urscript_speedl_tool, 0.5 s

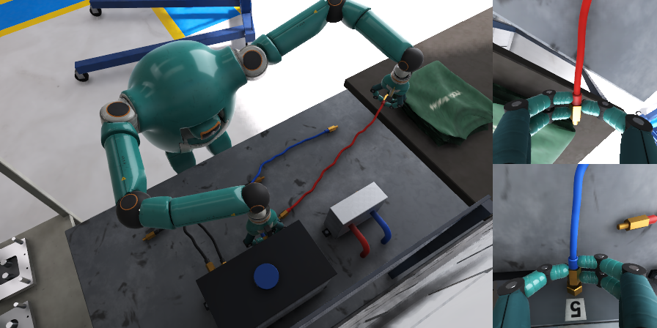R 9 956 314, 11 99 -12, 86 -3 51, 10, tips 0 -16 129, 12 10 130, -12 12 129. L 466 963 834, -1 99 15, -85 -9 52, 10, tips 0 16 129, 12 -10 130, -12 -12 130. Base. Camera 998, -4 86 52, 100 5 0

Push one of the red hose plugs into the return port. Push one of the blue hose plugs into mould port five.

speedl(in_tool([-0.017, -0.001, 0.003, 0.00, 0.00, 0.00]), a=5) # right
rq_move(255) # right
set_thumb([0.000, 0.000, 0.000]) # right
set_index([0.000, 0.000, 0.000]) # right
set_middle([0.000, 0.000, 0.002]) # right
speedl(in_tool([0.000, 0.000, 0.000, 0.00, 0.00, 0.00]), a=5) # left
rq_move(255) # left
set_thumb([0.000, 0.000, 0.000]) # left
set_index([0.000, 0.000, 0.000]) # left
set_middle([0.000, 0.000, 0.000]) # left
set_base([0.000, 0.000, 0.000])
